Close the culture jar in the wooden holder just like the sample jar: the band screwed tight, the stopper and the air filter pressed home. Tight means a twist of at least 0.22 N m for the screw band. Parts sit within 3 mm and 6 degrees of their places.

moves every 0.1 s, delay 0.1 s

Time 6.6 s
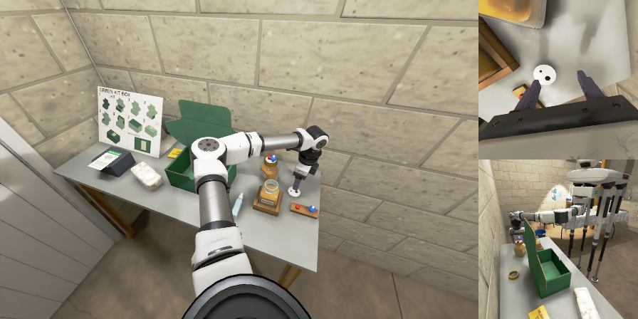C544 R562648368500600501546499589072e478581334

R493509489500483500500
R496506493500492500500
R499502497
hold
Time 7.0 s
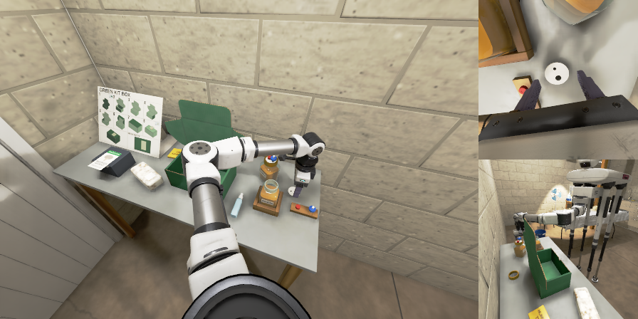C544 R560651364500600501526499596072e475582333

hold
R499505500
R498510500
R499512500
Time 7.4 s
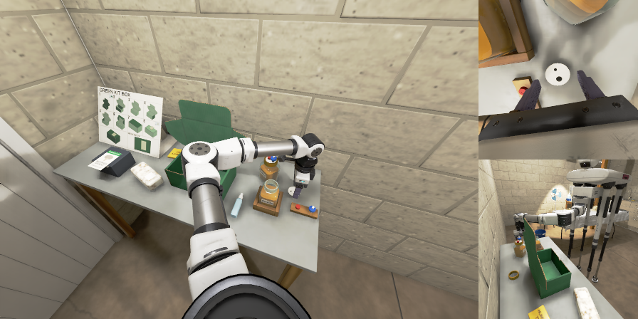C544 R559653364500600501526499596072e475583333

R500510500500499500475
R499507500
R499503500500500500500
R499501500
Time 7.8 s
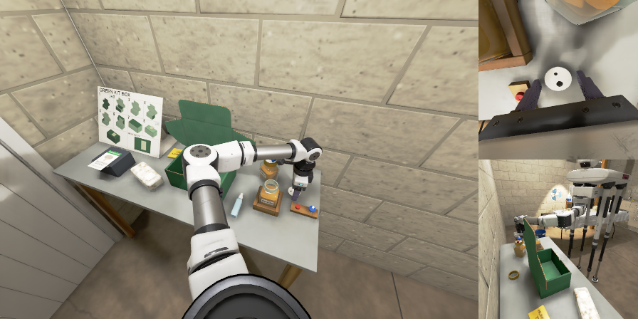C544 R559656364500600501526499597055e475585333

hold
hold
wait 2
R499488500500492500500
R498477499500482500500
